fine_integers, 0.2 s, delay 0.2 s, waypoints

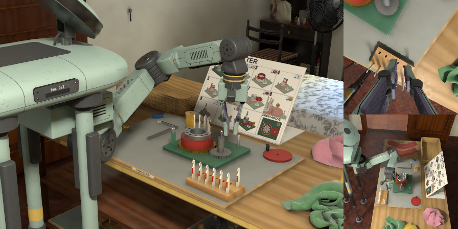R 543 -265 185, 0 0 -100, 53 -85 0, 13. Base. Camera -648 -1124 763, 69 64 -34, 68 -73 1
54343,-26465,18511,-30196,-8595,-44,1299,0,0,0

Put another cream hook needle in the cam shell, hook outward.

49885,-32680,13011,-31406,-521,28,1236,73,-25,-3
